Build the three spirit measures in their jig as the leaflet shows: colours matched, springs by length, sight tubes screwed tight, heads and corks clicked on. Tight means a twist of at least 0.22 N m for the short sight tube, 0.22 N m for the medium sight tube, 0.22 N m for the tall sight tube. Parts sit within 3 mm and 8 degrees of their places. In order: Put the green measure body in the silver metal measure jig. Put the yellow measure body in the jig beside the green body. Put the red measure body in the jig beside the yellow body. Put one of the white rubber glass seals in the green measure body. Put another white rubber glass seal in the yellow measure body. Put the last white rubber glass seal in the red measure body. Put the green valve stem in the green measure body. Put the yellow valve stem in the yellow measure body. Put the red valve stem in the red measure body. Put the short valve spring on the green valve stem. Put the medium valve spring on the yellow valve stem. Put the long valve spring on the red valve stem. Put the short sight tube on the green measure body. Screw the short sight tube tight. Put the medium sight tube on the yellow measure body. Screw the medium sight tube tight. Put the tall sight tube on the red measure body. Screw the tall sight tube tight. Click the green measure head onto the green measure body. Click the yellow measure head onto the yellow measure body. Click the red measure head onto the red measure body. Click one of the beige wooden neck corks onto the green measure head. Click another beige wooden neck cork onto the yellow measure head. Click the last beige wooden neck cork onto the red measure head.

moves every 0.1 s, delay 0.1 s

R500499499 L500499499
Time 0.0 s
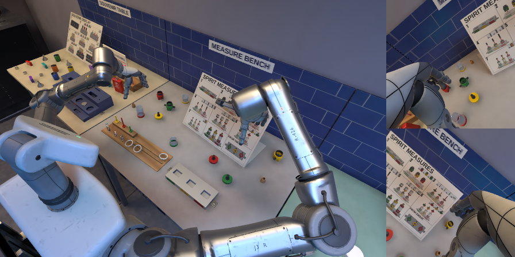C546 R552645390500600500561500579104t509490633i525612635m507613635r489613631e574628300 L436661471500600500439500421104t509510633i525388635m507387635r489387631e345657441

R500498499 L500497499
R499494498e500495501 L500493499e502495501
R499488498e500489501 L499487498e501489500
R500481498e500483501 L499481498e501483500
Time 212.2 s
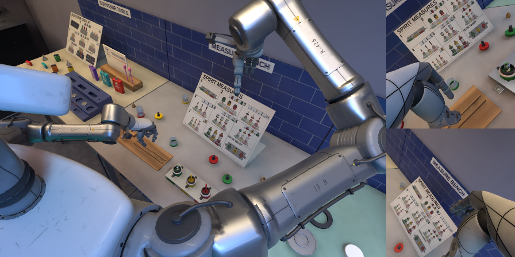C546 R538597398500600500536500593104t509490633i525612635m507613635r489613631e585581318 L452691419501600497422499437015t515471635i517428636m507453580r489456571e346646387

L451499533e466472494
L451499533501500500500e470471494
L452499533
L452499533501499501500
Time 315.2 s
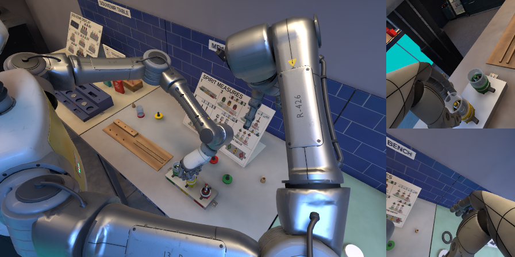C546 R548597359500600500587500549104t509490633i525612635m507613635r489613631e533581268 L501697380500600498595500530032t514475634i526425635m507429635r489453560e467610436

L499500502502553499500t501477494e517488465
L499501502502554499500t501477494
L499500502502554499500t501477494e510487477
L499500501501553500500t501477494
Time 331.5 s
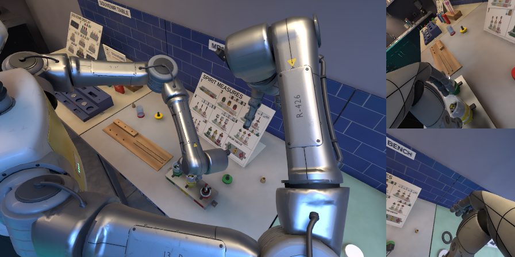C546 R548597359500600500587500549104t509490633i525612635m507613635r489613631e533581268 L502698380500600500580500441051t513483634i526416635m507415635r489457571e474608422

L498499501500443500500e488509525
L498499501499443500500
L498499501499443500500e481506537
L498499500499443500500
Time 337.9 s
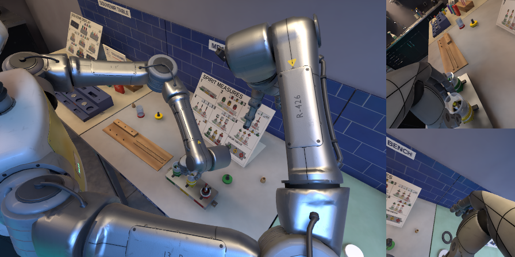C546 R548597359500600500587500549104t509490633i525612635m507613635r489613631e533581268 L501698380500600499577500436032t514476634i526426635m507429635r489453560e474606422

L499499501501517500500t500479494
Lt500480495i498512497
Lt500486497i498510498m500505499
Lt500488498i498508498m500504499
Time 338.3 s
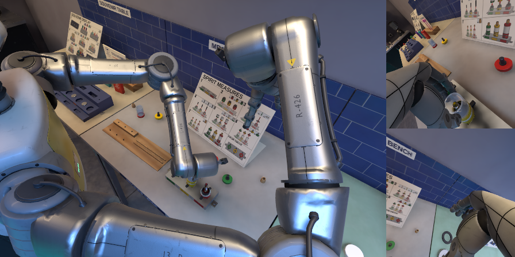C546 R548597359500600500587500549104t509490633i525612635m507613635r489613631e533581268 L501698380499600499550500413032t514476634i526427635m507430635r489453560e475604420

Lt500495499i500504499m500502499
L498500500t500499500i501500500m500500499
Lt500500499i500499500
Lt500500499i500499500m500499500
Lt500501500i500499500m500499500
Lt500502500i500498499m500497500
Lt499505501i500494500m500492501r500501502
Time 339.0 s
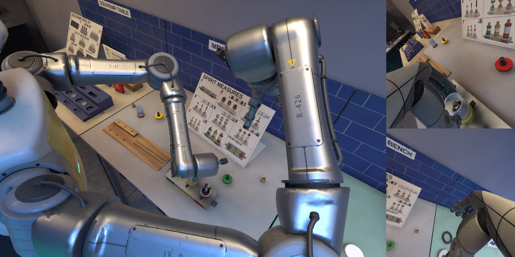C546 R548597359500600500587500549104t509490633i525612635m507613635r489613631e533581268 L501698380499600500551500414037t514479633i526424636m507427635r489453560e475604420

Lt499506501i500492500m500488501r500502505
Lt499504500r500501506
Lt500501500i499496500r500501506
Lt500499500m500499500r500501505
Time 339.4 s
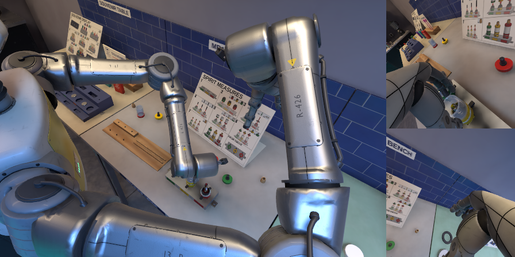C546 R548597359500600500587500549104t509490633i525612635m507613635r489613631e533581268 L501698380499600500551500414052t513484634i526416635m507416636r489455566e475604420

L499499501500499500500r500502504
L499499501500482500500
L498499500500461500500
L498499500500449500500e495513508
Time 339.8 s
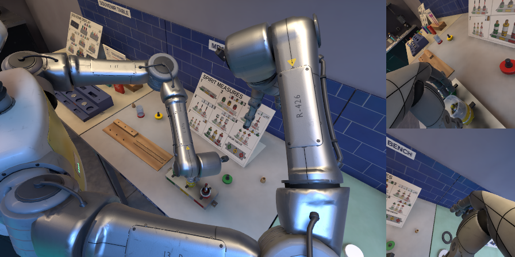C546 R548597359500600500587500549104t509490633i525612635m507613635r489613631e533581268 L501698380500600500564500423052t513483634i525415635m507415636r489457571e475605420

L499499500500446500500
L499499500500445500500e491509519
L499499501499445500500
L499499501499445500500e485506531
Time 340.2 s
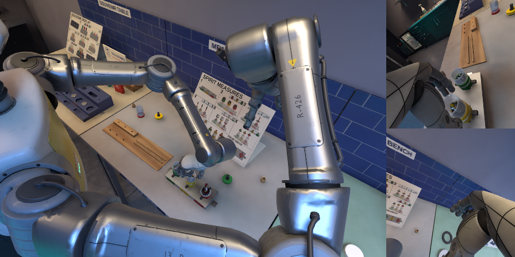C546 R548597359500600500587500549104t509490633i525612635m507613635r489613631e533581268 L501699380500600500599500490052t513483634i525415635m507415636r489457571e472609426

L498499500499445500500
L499499500499445499500e478503540
L499499501499445499500
L499498501499444500500e472498542
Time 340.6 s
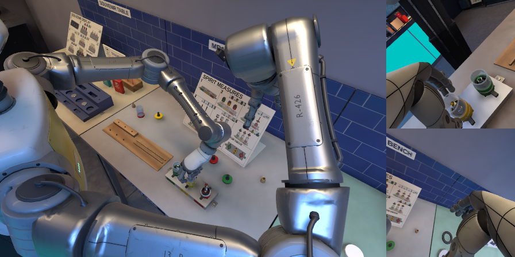C546 R548597359500600500587500549104t509490633i525612635m507613635r489613631e533581268 L502699380500600501578499563052t513483634i525415635m507415636r489457571e465611440

L499499501499444500500e471491540
L499499501499447499500
L499499501499450498500e484475524
L499498501499456498500e495463512
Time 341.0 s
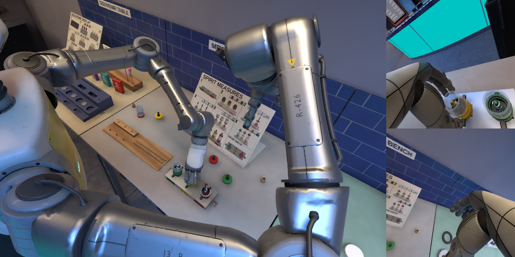C546 R548597360500600500587500549104t509490633i525612635m507613635r489613631e533581268 L502699380499600502512498599052t513483634i525415635m507415636r489457571e455607456

L498498500498465499500e492482511
L496498497498471499500e476523520
L495500498499473499500e463554524
L497499500499467498500
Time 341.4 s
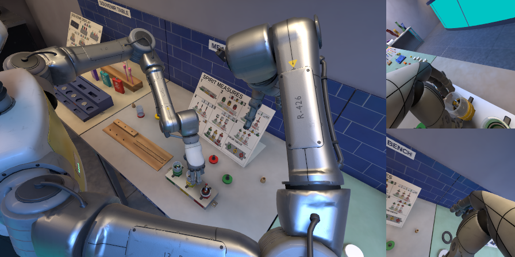C546 R548597359500600500587500549104t509490633i525612635m507613635r489613631e533581268 L502699380499600501463499593052t513483634i525415635m507415636r489457571e450601462

L498499501500457498500
L499500501500448498500
L500499500501444498500
L500499500501443498500e482566468
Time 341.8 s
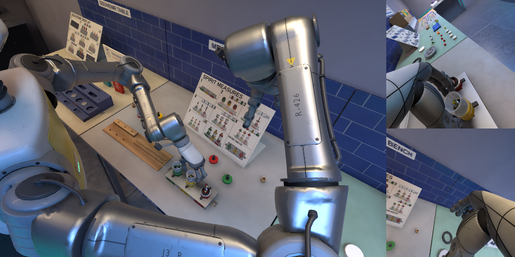C546 R548597360500600500587500549104t509490633i525612635m507613635r489613631e533581268 L502699380499600500415499553052t513483634i525415635m507415636r489457571e432632466

L499499499501444498500
L499499500501445499500e504546453
L499499500502445499500e514536449
L498498500502456499500
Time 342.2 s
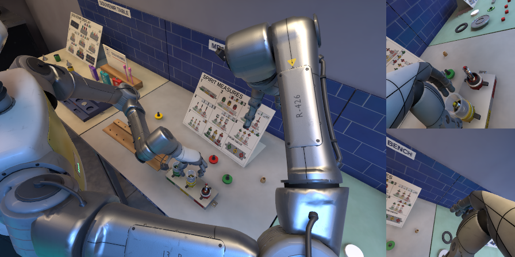C546 R548597359500600500587500549104t509490633i525612635m507613635r489613631e533581268 L502699381499600499403498477052t513483634i525415635m507415636r489457571e427656451

L498498499502477499500
hold
hold
L498499501501500500500
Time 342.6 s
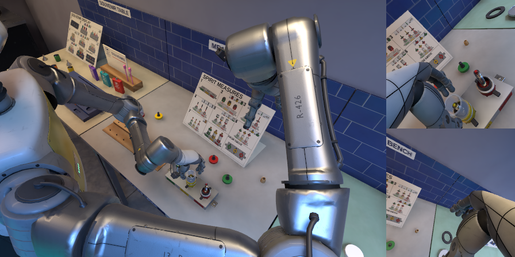C546 R548597359500600500587500549104t509490633i525612635m507613635r489613631e533581268 L502698380500600500414500449052t513483634i525415635m507415636r489457571e430663440

hold
hold
Lt501496500i500503500m500504500
L499499500t501495500i500505500m500505500
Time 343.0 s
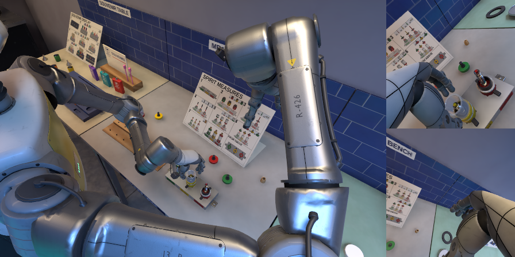C546 R548597359500600500587500549104t509490633i525612635m507613635r489613631e533581268 L502698380500600500414500449052t513483634i525415635m507415636r489457571e430663440

Lt501495500i500505500m500505500
Lt501496500i500505500m500505500
Lt501496500i500505500m500505500
Lt501496500i500505500m500506500
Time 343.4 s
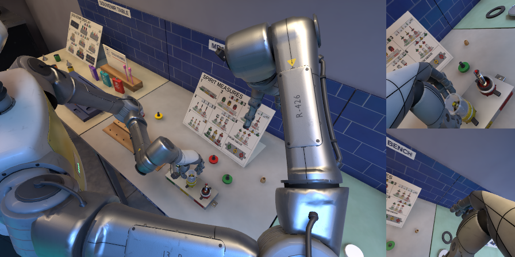C546 R548597359500600500587500549104t509490633i525612635m507613635r489613631e533581268 L502698380500600500414500449039t514478634i525422635m507422636r489457571e430663440

Lt500501500i500505500m500506500
Li501500500m500506500
L499499500500501500500t501493499i500502499m500502499
L499499500500502500500t502482497i499506499m500503498r500499498
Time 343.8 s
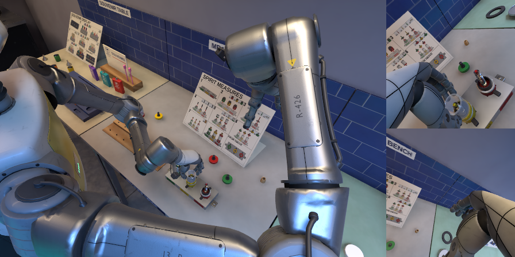C546 R548597359500600500587500549104t509490633i525612635m507613635r489613631e533581268 L502698380500600500414500449036t514479634i526425636m507428636r489457571e430663440

L498499501500504500500t502480496i499507498m500505497r500500497
L498500501500506500500t501483496i499508498m499507497r500500497e500493509
L499500501500509500500t501483496i499510498m499509497r500500497
L499499500500512499500t501483496r500500497
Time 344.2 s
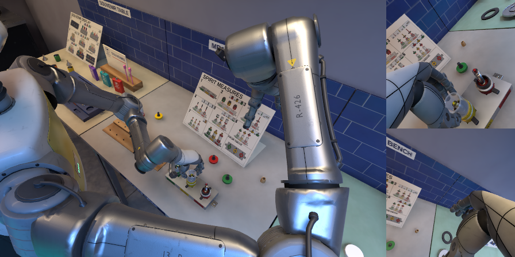C546 R548597359500600500587500549104t509490633i525612635m507613635r489613631e533581268 L502698380499600501410500455033t514475634i526425635m507427635r489457568e430661441

L499499500500519500500t501481495i499511497m500509497r500500497
L499499500499528500500t502478495i498512497m500510497r500499497e496478529
L500499501499536500500t502477494i498513497r500499497
L499499501499542500500t502476494r500499497
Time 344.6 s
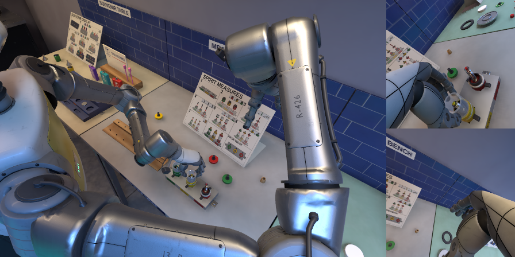C546 R548597359500600500587500549104t509490633i525612635m507613635r489613631e533581268 L502698380500600501401500486032t514475634i525426635m506428635r489456564e429656449

L499500500499546500500t502476494m500510496r500499498e500456537
L499499500499548500500t502476494
L499500500499548500500t501476494r500499499
L499500500498548501500t501476494r499499499
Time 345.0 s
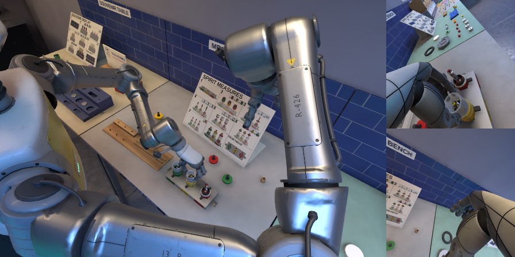C546 R548597360500600500587500549104t509490633i525612635m507613635r489613631e533581268 L502699380500600502413499549032t514475634i525426635m507428635r489455561e430639463

L499499500498544501500t501476494m500509497e537426506
L499499501499537501500t501476494
L499499500499532501500t501476494
L499499500499525501500t501477494
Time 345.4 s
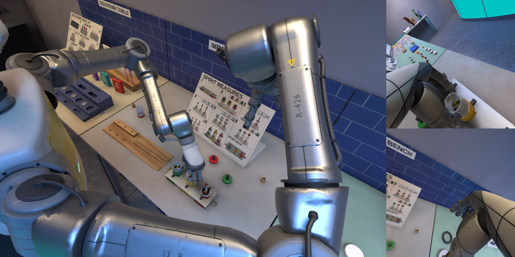C546 R548597360500600500587500549104t509490633i525612635m507613635r489613631e533581268 L502699379501600501455500589032t514475634i526425635m507428635r488454560e443612466

L500499502500514500500t501477494
Lt501477494
Lt501477494
Lt501477494
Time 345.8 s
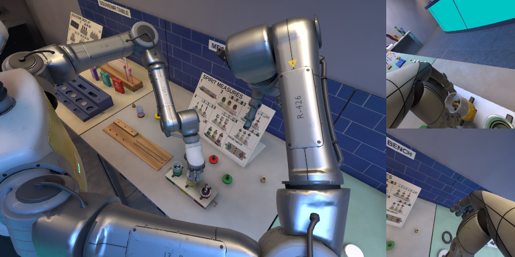C546 R548597359500600500587500549104t509490633i525612635m507613635r489613631e533581268 L503698380501600500471501596032t514475634i526425635m507428635r488454560e454594459

Lt501477494
Lt500482496i499510498m500507498
Lt500494499i500503499m500502499
Lt500501500i500499500m500499500
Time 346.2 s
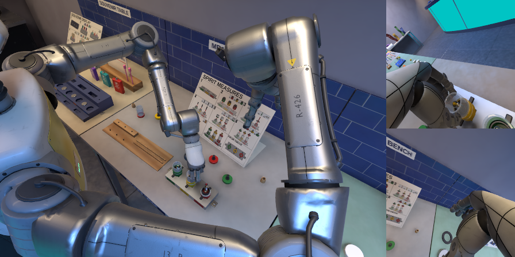C546 R548597359500600500587500549104t509490633i525612635m507613635r489613631e533581268 L503698380501600500471501596032t514475634i526425636m507428635r488454560e454594459

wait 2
Lt500501500i500499500m500499500
Lt500503500i500497500m500497500
Lt499506500i499493500m500491500r500501503
Lt499507500i499492500m500489500r501502506
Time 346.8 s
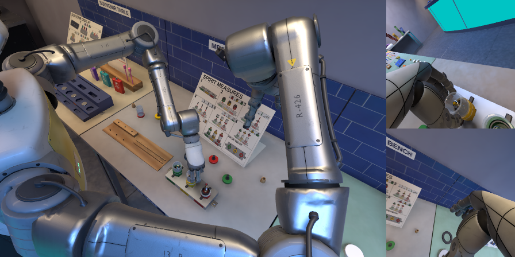C546 R548597359500600500587500549104t509490633i525612635m507613635r489613631e533581268 L503698380501600500471500596038t514478634i526422636m507425635r488454560e454594459

Lt499504500i500495500m500493500r501503507
Lr500501506
Lr500500505
Lt500499500
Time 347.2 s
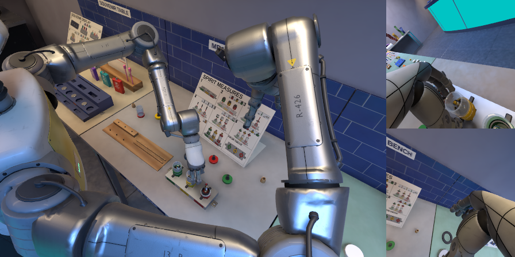C546 R548597359500600500587500549104t509490633i525612635m507613635r489613631e533581268 L503699380501600500471500596052t513484634i526415636m507415636r489457568e454594459

hold
hold
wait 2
L496499499
hold
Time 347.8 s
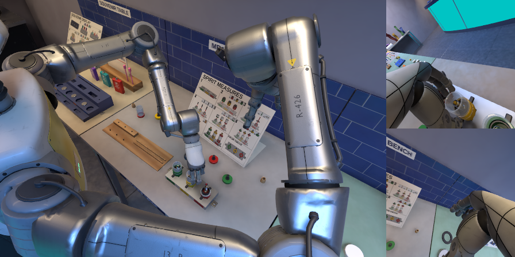C546 R548597359500600500587500549104t509490633i525612635m507613635r489613631e533581268 L503699380501600500471500596051t513483634i526415636m507415636r489456571e454594459

hold
hold
Le500503500
Le494515505
Le488526509
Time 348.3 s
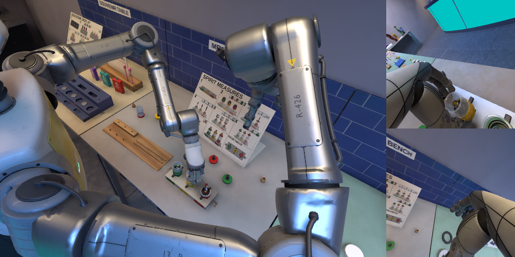C546 R548597359500600500587500549104t509490633i525612635m507613635r489613631e533582268 L502698380501600500471500596051t513483634i526415636m507415635r489456571e453595459

Le485530510
L498500500e488525507
hold
hold
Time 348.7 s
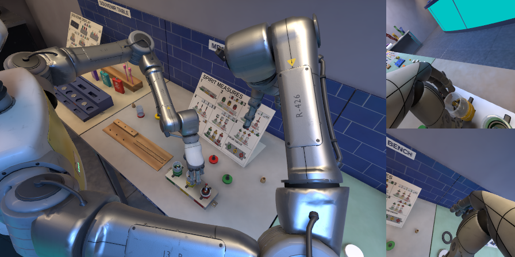C546 R548597360500600500587500549104t509490633i525612635m507613635r489613631e533581268 L502698380500600500471500596051t513483634i526415636m507415636r489456571e448605463

hold
hold
hold
Lt501496500i500504500m500504500
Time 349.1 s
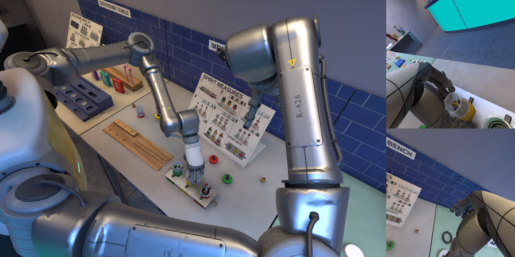C546 R548597359500600500587500549104t509490633i525612635m507613635r489613631e533581268 L502699380501600500471500596051t513483634i526415636m507415636r489456571e447606464

Lt501495500i500506500m500505500
Lt501495500m500505500
Lt501495500i500506500m500505500
Lt501495500i500506500m500505500
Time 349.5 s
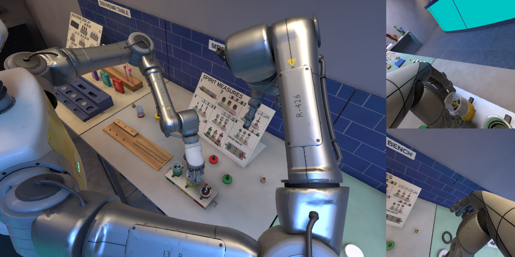C546 R548597359500600500587500549104t509490633i525612635m507613635r489613631e533581268 L502699380501600500471500596041t514478634i526421636m507421635r489456571e447606464

Lt501496500i500506500m500505500
Lt500500499i500501500m500505500
Lm500505500
Lt500497499i500504499m500501499
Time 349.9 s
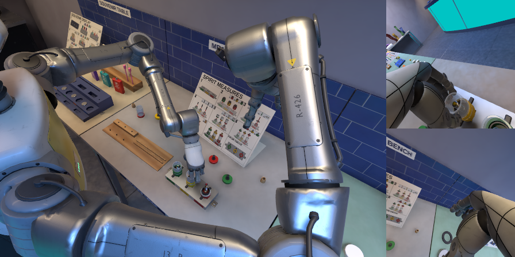C546 R548597359500600500587500549104t509490633i525612635m507613635r489613631e533581268 L502698380501600500471500596036t514477634i526424636m507426636r489456571e448606464

L498499500500502500500t501487498i499508498m500503498r500500499
L498499500500504500500t502480496i499510497m500506497r500500497
L498499500500506500500t502481496i499510498
L498499500500509500500t501482496m500507498r500500497
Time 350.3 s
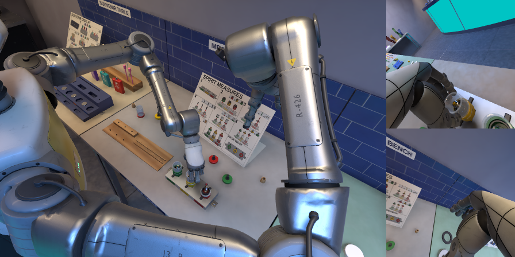C546 R548597360500600500587500549104t509490633i525612635m507613635r489613631e533581268 L502699380501600500475500597033t514475634i526425635m507427635r489456569e448605463

L498499500501512500500t501482496i498511498r500500497
L498499500501519500500t501482496r500500497
L498500500500527500500t501481495i498512497r500500497
L498500499500536501500t502480495m499508497r500499497
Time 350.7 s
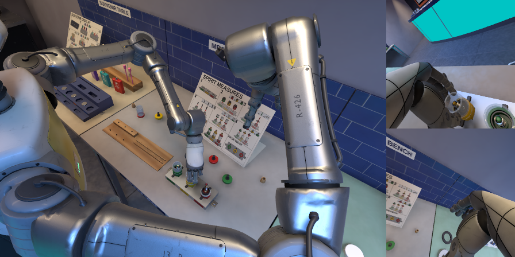C546 R548597359500600500587500549104t509490633i525612635m507613635r489613631e533581268 L502698380501600500496500600032t514475634i526425636m507427635r489456565e451603460

L497500500500543501500t502478494i498514496m499509497r500499497
L497499500500547501500t502477494r500499497e523516468
L497500500501549500500t502477494m500509497r500499498
L497500500501549500500t502477494e528505459
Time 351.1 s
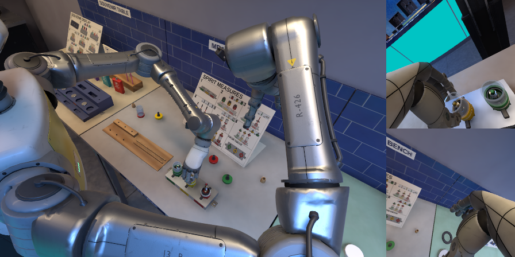C546 R548597360500600500587500549104t509490633i525612635m507613635r489613631e533581268 L502698379501600499554501584032t514474634i526425636m506428635r489455561e457611452

L497500500501549501500t502477494r500499499
L497500501502549501500t502477494e523500459
L497500502502549500500t501477494
L498500502502549500500t501477494e517497464
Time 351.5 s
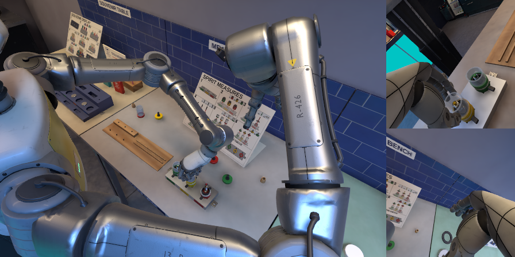C546 R548597359500600500587500549104t509490633i525612635m507613635r489613631e533581268 L501698379500600498596500530032t514474634i526425636m506428635r489454560e466612437

L498500503501548500500t501477494
L498500503502548500500t501477493e512494473
L498500503502549500500t501477493
L498500503502539500500t501477493
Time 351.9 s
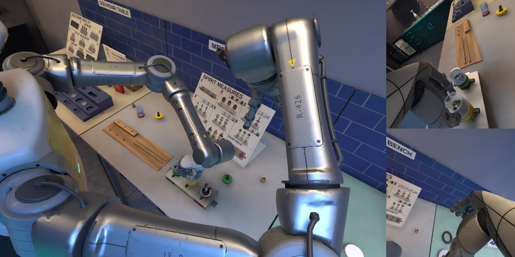C546 R548597359500600500587500549104t509490633i525612635m507613635r489613631e533581268 L501699379500600499593500462030t515474634i525424636m506430634r489454560e472610426

L499500502501520500500t501478494i499516496m500504499
L500500503501506499500t500479495i499517496
Lt500480495
Lt500480495
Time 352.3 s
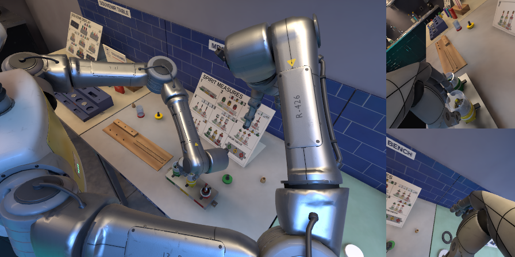C546 R548597359500600500587500549104t509490633i525612635m507613635r489613631e533581268 L500699379499600499580500439027t515472634i525424636m506433633r489454560e473608422

Lt500490498i500509499m500501500
Lt500500499i500500499m501500500
Lt500501500i500499500m500499500
hold
Li500499500m500499500
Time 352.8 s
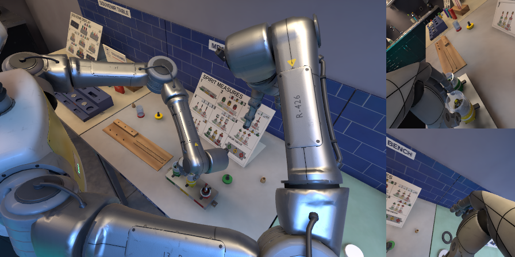C546 R548597359500600500587500549104t509490633i525612635m507613635r489613631e533581268 L500699380499600500579500439031t515474634i525422636m506432634r489454560e473608422

Lt500500499m500499500
Lt499504500i500496500m500494500r500500501
Lt499509500i500493500m501485501r500502505
Lt498513500i501491500m501479501r500501506
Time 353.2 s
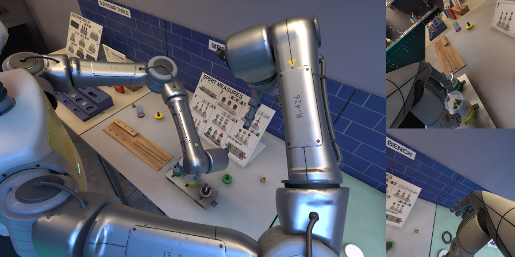C546 R548597359500600500587500549104t509490633i525612635m507613635r489613631e533581268 L501699380499600500579500439038t514477634i525419636m506427634r489454561e474608422

Lt499508500m501487501r500501506
Li501498499m500496500r500501506
Lt500500501
L499492500m500501500r500501503
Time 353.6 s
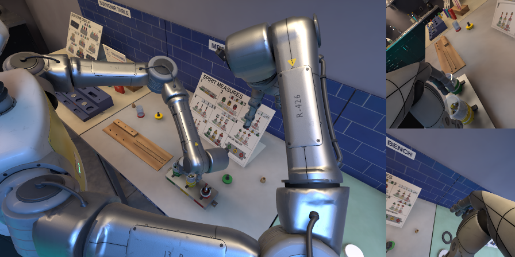C546 R548597359500600500587500549104t509490633i525612635m507613635r489613631e533581268 L501699380500600500579500439059t512487634i526413635m506411635r489456569e473608422

L499481501t500499500e501486503
L494473508500498500500i500500501e499478512
L485471520500493500500
L477477533500488500500
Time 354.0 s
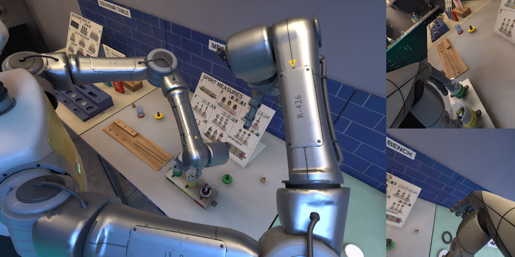C546 R548597359500600500587500549104t509490633i525612635m507613635r489613631e533581268 L499691382500600500581500441057t513486634i526413635m506412635r489457571e474603425

L471488544500484501500
L467496549499482501500
L466499550499482501500e469494549
L467499549500482501500e466491547
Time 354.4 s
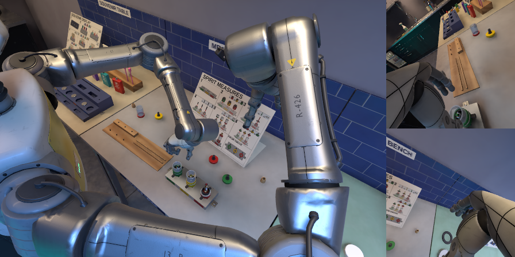C546 R548597360500600500587500549104t509490633i525612635m507613635r489613631e533581268 L488686400500600499592499460057t513486634i526413636m507412635r489457571e465598444

L467499549501482501500e463494544
L466499549500482501500e459494543
L466498549500482500500
L466499549500482501500
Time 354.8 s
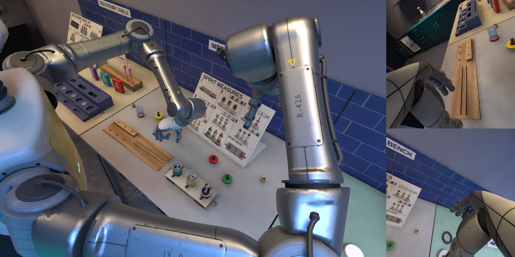C546 R548597359500600500587500549104t509490633i525612635m507613635r489613631e533581268 L476686420500600499599500485057t513486634i526413636m507412635r489457571e450594463

L467498549500483501500
L468498549500483501500e455492528
L467498548501483500500e455491524
L468498548501482500500e453490521
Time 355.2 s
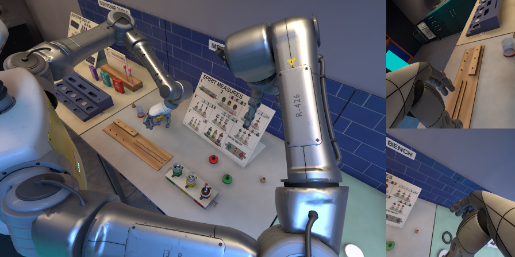C546 R548597360500600500587500549104t509490633i525612635m507613635r489613631e533581268 L463686440500600499600500510057t513486634i526413636m507412635r489457571e430591478

L467499548500482500500e453492518
L468498548500483500500e456492514
L467498548501483501500
L468498548501482501500
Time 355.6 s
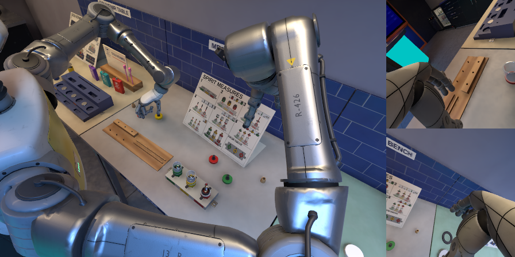C546 R548597360500600500587500549104t509490633i525612635m507613635r489613631e533581268 L450685460501600499594500534057t513486634i526413636m507412635r489457571e409586486

L468498548500483500500
L468498547500483500500e467495504
L467498547501483500500e471494502
L471503543501484500500e480498501
